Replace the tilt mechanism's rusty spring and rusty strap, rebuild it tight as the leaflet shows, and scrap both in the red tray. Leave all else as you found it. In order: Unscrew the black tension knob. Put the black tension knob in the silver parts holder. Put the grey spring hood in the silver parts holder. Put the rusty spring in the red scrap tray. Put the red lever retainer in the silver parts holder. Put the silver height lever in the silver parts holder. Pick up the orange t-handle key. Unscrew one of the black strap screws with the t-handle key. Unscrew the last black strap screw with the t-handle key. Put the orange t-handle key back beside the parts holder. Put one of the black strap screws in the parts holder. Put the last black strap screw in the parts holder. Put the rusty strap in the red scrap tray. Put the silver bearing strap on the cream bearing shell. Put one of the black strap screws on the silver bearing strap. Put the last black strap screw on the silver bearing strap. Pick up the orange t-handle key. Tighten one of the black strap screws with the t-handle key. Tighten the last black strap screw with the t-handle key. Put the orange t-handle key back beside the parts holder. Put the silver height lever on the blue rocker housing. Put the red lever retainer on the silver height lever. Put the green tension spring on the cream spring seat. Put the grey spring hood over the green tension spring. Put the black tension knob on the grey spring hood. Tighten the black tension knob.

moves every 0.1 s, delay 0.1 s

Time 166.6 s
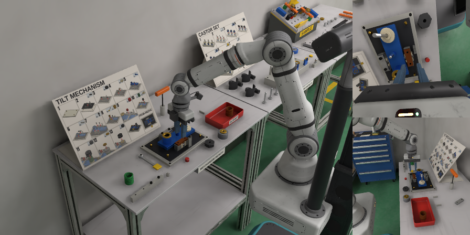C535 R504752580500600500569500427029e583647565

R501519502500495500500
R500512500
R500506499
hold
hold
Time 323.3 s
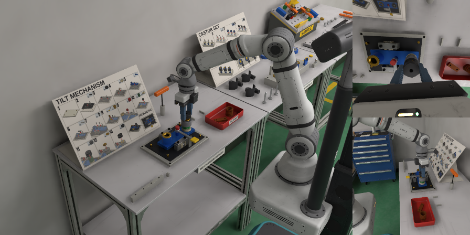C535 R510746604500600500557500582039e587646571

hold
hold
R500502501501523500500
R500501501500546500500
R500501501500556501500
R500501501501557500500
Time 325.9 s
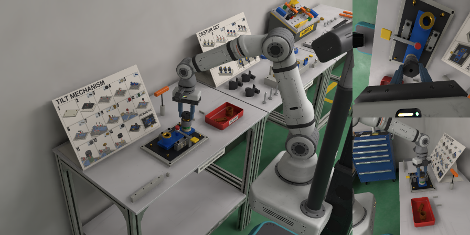C535 R510746604500600500414500551039e587646571

R500501501500558501500
R500501501500557501500
R500501501500557501500
R500501501500554501500
R500501501500535501500
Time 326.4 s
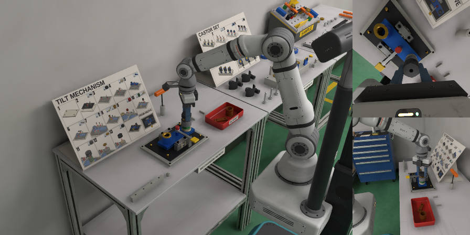C535 R510746604500600500501500600039e587646571

hold
hold
hold
R500500500500500500500
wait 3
R500500500500500500513
hold
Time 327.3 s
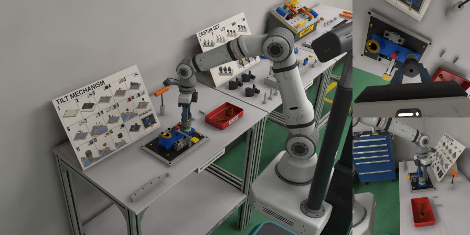C535 R510746604500600500522500598039e587646571

R500500501
hold
hold
hold
R500500500500491501500
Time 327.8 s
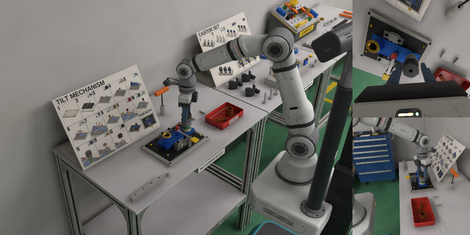C535 R510746604500600500522500598052e587646571

R500500500501469501500
R500499500501450500500
R500499499500442499500
R500500500500441500500
R500500500500441500500
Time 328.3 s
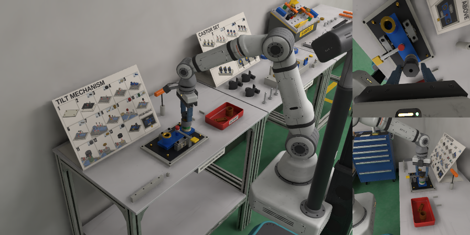C535 R510746604500600500441500581052e587646571

R500500500500442500500
R500500500500442500500
R500500500500441500500
R500499500501441500500
R500500500501441500500
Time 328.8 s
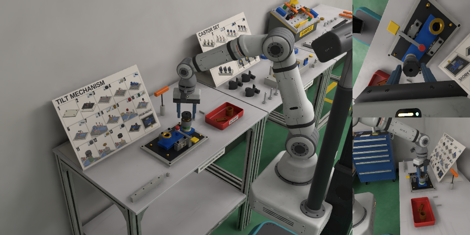C535 R510746604500600500401500486052e587646571

R500500500500441500500
R500500500500441500500
R500500500500441500500
R500500500501441500500
R500500500501441500500
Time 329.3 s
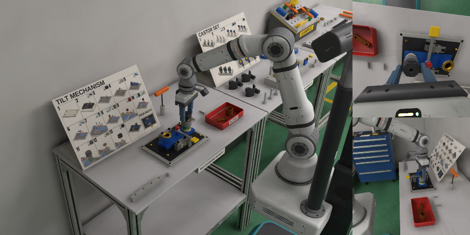C535 R510746604499600500467500406052e587646571

R500500500500441499500
R501500500500442499500
R500500500501442500500
R500499500501441500500
R500499500500441500500
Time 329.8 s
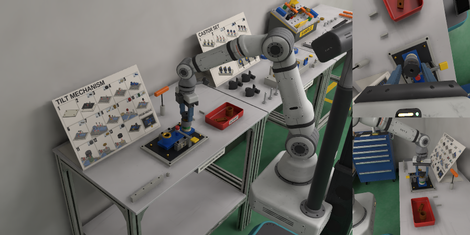C535 R510746604500600500569500427052e587646571

R500500500500441500500
R500500500500441500500
R500500500500441500500
R500500500500450500477
R500500500500473500500
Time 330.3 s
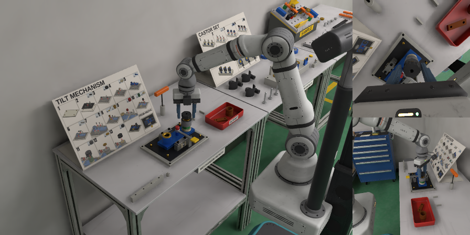C535 R510746604500600500597500523052e587646571

R500499500500492500500
hold
hold
hold
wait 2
R500500500500524501500
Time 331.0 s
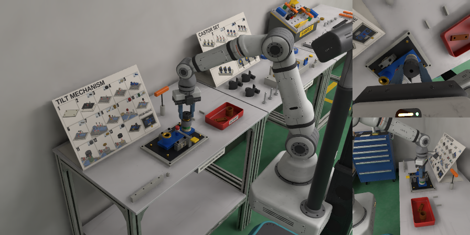C535 R510746604500600500596500530038e587646571

R500500500500548501500
R500500500500558500500
R499500499500559500500
R499500500500559500500
R499500500500559500500
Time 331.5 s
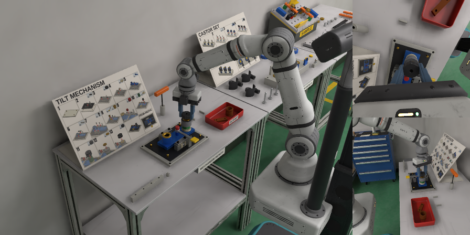C535 R511746604500600500583500445038e587646571

R499500500500559500500
R499500500500559500500
R498500500500559500500
R498500500500559501500
R498500501500559500500
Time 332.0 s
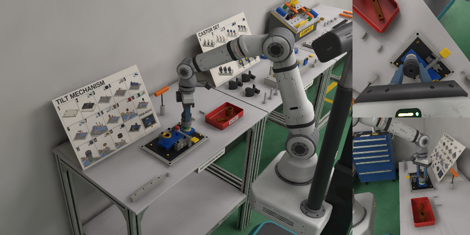C535 R511746604500600500489500401038e587646571

R499500501500559500500
R499500501500559501500
R499500501500559501500
R499500502500559500500
R499500502500559501500
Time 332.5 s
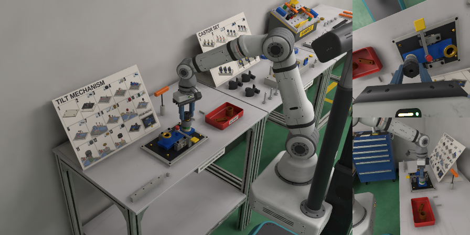C535 R510746604500600500407500464038e587646571

R499500502500559501500
R500500502500559500500
R500500502500559501500
R500500502500559501500
R500500502500559500500
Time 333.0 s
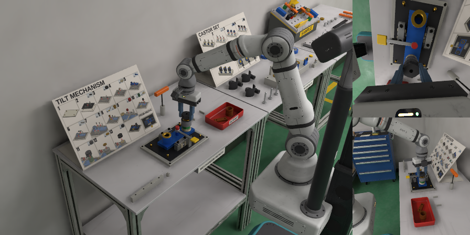C535 R510746604500600500425500566038e587646571

R501500501500559500500
R501500501500559500500
R501500501500555500500
R501500501500535500500
hold
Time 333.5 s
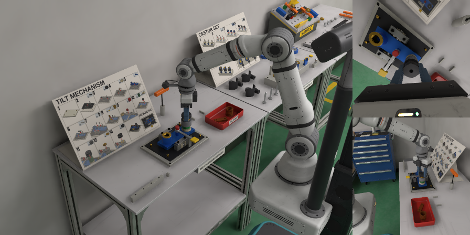C535 R510746604500600500517500598038e587646571

R501500500500502500500
hold
hold
R501500500500500500514
hold
hold
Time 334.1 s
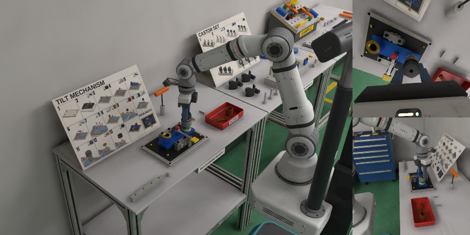C535 R510746604500600500523500597040e587646571

hold
R500499500500495500500
R500499500500475500500
R500500500500454500500
R500500500500444500500
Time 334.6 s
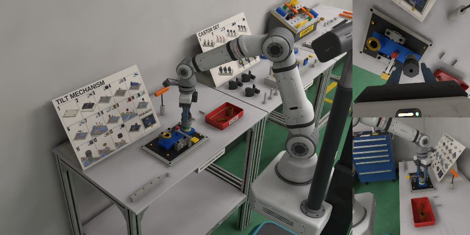C535 R510746604500600500498500600052e587646571

R500500500500441500500
R500500500500441500500
R500500500500441500500
R500500500500441500500
R500500500500441500500
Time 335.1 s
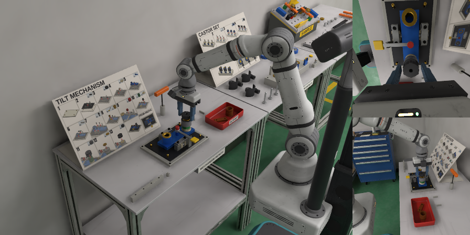C535 R510746604500600500411500545052e587646571

R500499500500441500500
R500499500500441500500
R500500500500442500500
R500500500500442500500
R500500500500441500500
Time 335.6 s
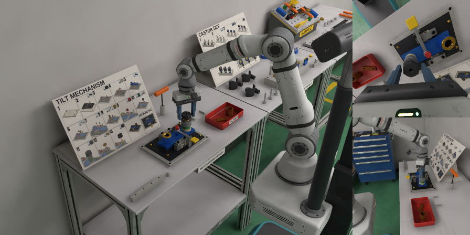C535 R510746604500600500419500442052e587646571

R500500500500441500500
R500500500501441500500
R500500500501441500500
R501499500500441500500
R501500500500441500500
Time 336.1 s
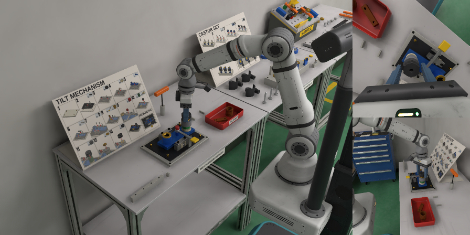C535 R510746604500600500515500401052e587646571

R500500500500441500500
R500500500501441500500
R500500500501442500500
R500499500500442500500
R500499500500441500500
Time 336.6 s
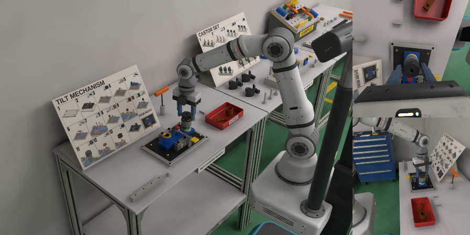C535 R510746604500600500594500467052e587646571

R500500500500445500477
R500500500500465500500
R500500500500487500500
hold
hold
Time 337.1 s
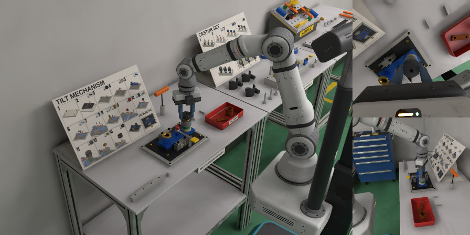C535 R510746604500600500595500530039e587646571

hold
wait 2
R500500500500524500500
R500500500500549500500
R500500500500558500500
R500500500500559500500
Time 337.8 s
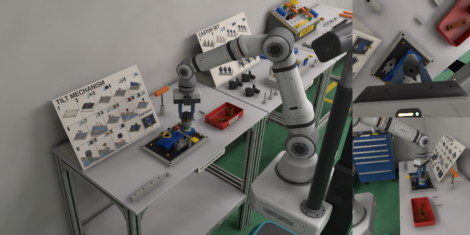C535 R510746604500600500599500485038e587646571

R500500500500559500500
R499500500500559500500
R499500500500559500500
R499500500500559500500
R499500500500559500500
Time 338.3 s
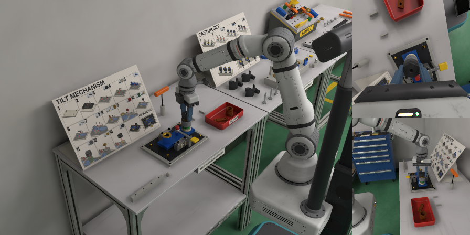C535 R510746604500600500532500405038e587646571

R499500500500559500500
R499500501500559500500
R499500501500559501500
R499500501500559501500
R499500501500559501500
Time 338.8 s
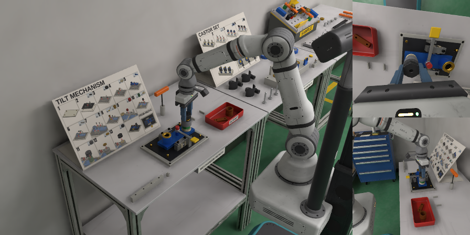C535 R510746604500600500431500428038e587646571

R499500501500559501500
R499500501500559501500
R499500501500559501500
R500500501500559501500
R500500501500559501500
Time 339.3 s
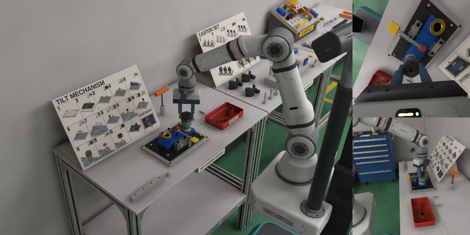C535 R510746604500600500404500528038e587646571

R500500501500559501500
R500500501500559501500
R500500501500559501500
R500500501500559501500
R500500501500555501500
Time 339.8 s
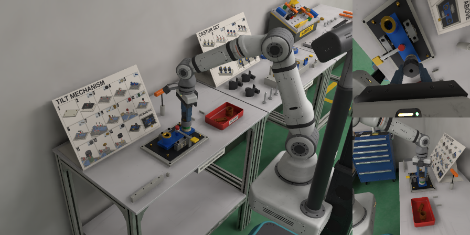C535 R510746604500600500481500598038e587646571

R500500501500535501500
hold
hold
hold
R500500501500500501514
hold
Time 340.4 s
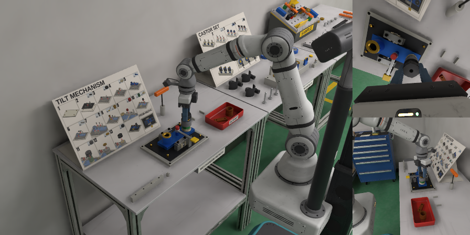C535 R510746604500600500522500597038e587646572

hold
hold
hold
hold
R500499499501487500500
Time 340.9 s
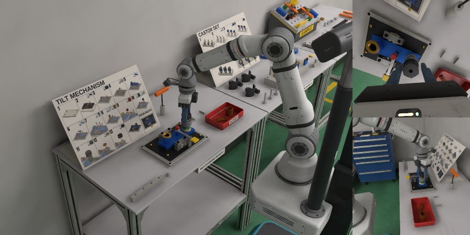C535 R510746604499600500522500597052e587646572

R500499499501463500500
R500500500500447500500
R501500500500442499500
R500500500500441500500
R500500500500441500500
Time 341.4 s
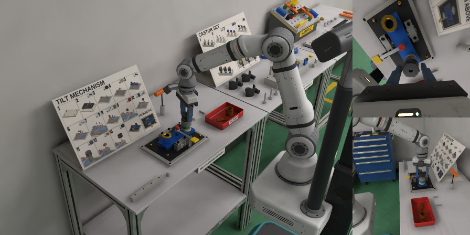C535 R510746604500600500438500578052e587646571

R500500500500441500500
R500500500500441500500
R500499500500441500500
R500500500501441500500
R500500500501442500500
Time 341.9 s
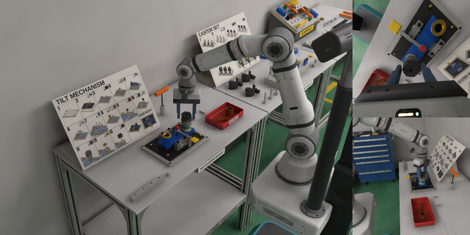C535 R510746604500600500402500481052e587646571

R500500500500442500500
R501500500500441500500
R500500500500441500500
R500499500501441500500
R500500500501441500500
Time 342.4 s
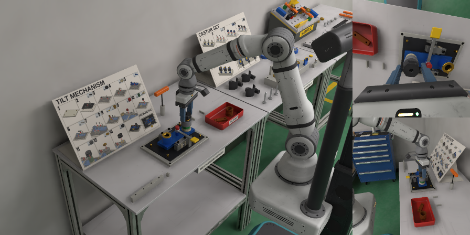C535 R510746604499600500471500404052e587646571

R500500500500441500500
R500500500500441499500
R500500500501441500500
R500500500501441500500
R501499500500442500500
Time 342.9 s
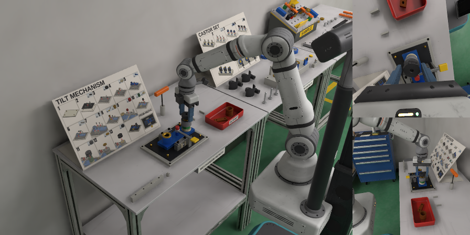C535 R510746604500600500572501431052e587646571

R500500500500442500500
R500500500500441500500
R500499500501441500500
R500499500501454500477
R500500500500477500500
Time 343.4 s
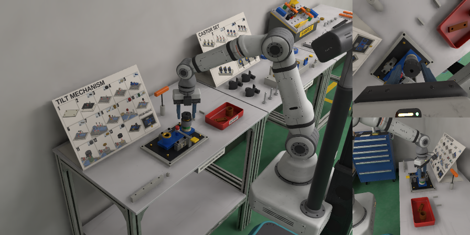C535 R510746604500600500597500525052e587646571

hold
R500500500
hold
hold
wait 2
R500500500500524500500
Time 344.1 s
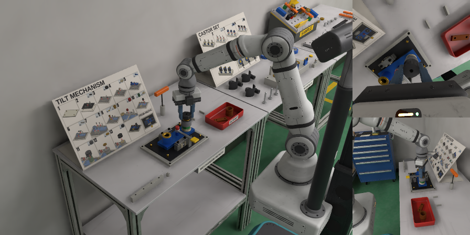C535 R510746604500600500595500530039e587646571

R500500500500549500500
R500500500500558500500
R500500500500559500500
R499500500500559500500
R499500500500559501500
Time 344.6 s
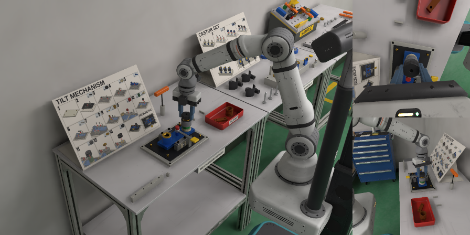C535 R510746604500600500577500436039e587646571

R499500500500559501500
R499500500500559501500
R499500500500559501500
R499500500500559501500
R499500501500559501500
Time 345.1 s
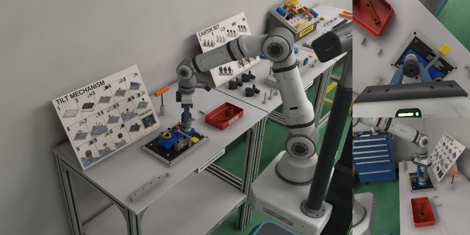C535 R510747604500600500478500402039e587646571

R499500501500559501500
R499500501500559501500
R499500501500559501500
R499500501500559501500
R499500501500559501500
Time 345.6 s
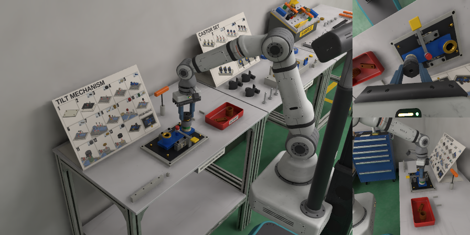C535 R510747604500600500403500474039e587646571

R499500501500559501500
R500500501500559501500
R500500501500559501500
R500500501500559501500
R500500501500559501500
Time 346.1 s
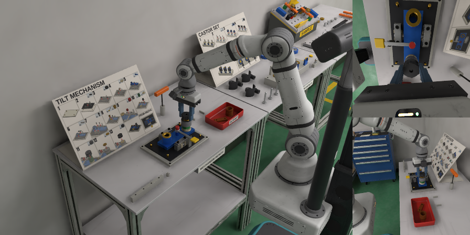C535 R510747604500600500432500574039e587646571

R500500501500559501500
R500500501500559500500
R500500501500555500500
R500500501500535501500
hold
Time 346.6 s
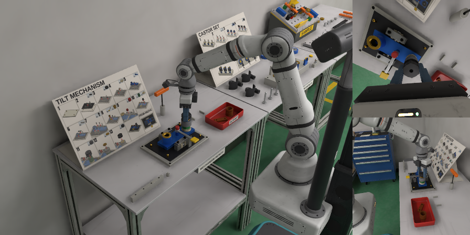C535 R510747604500600500520500598039e587646571

hold
hold
R500500500500500500513
hold
hold
hold
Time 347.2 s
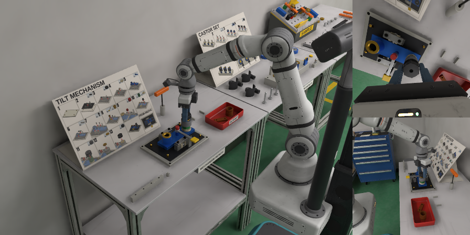C535 R510747604500600500522500597052e587646572

R501499500500486500500
R500499500500463500500
R500500500500447500500
R500500500500442500500
R500500500500442500500
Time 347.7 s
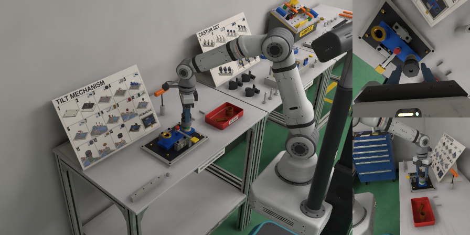C535 R510747604500600500466500594052e587646571

R500500500500441500500
R500500500500441500500
R500500500500441500500
R500500500500441500500
R500500500500441500500
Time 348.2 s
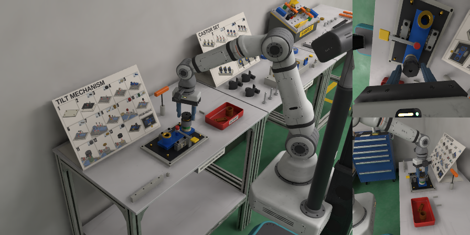C535 R510747604500600500401500514052e587646571

R500500500500441500500
R501499500500442500500
R501499500500442500500
R500500500500441500500
R500500500501441500500
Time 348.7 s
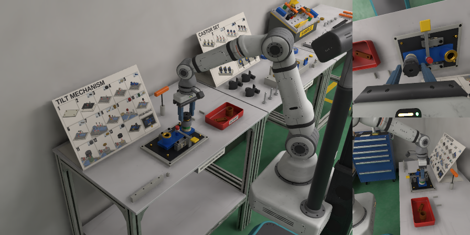C535 R510747604500600500442500419052e587646572

R500500500501441500500
R500499500500441500500
R500500500500441500500
R500500500500441500500
R500500500501441500500
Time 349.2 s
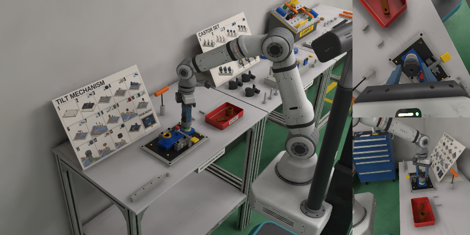C535 R510747604500600500546500411052e587646571

R500500500501441500500
R500500500500441500500
R501499500500442500500
R500500500500442500500
R500500500501454500477
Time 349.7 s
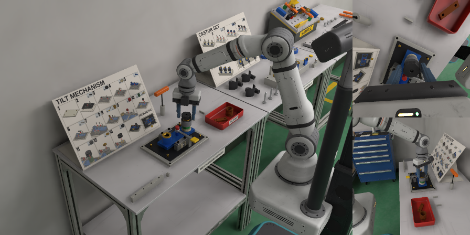C535 R510747604500600500600500499052e587646572

R500500500500477500500
R500499500500494500500
hold
R500500500
hold
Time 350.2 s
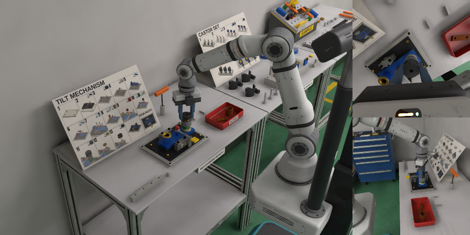C535 R510747604500600500595500530039e587646572

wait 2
R500500500500524500500
R500500500500548500500
R500500500500557500500
R500500500500557500500
R499500500500557500500
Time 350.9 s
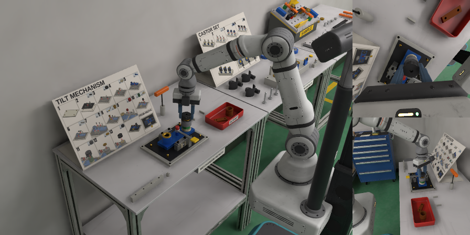C535 R510747604500600500594500465039e587646571

R499500500500558500500
R499500500500558500500
R499500500500558501500
R499500500500558501500
R499500500500558501500
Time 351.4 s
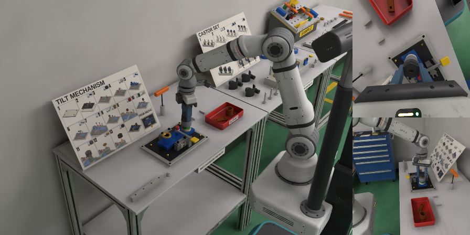C535 R511747604500600500514500401039e587646571

R499500501500558501500
R499500501500558501500
R499500501500558501500
R499500501500557501500
R499500501500557501500
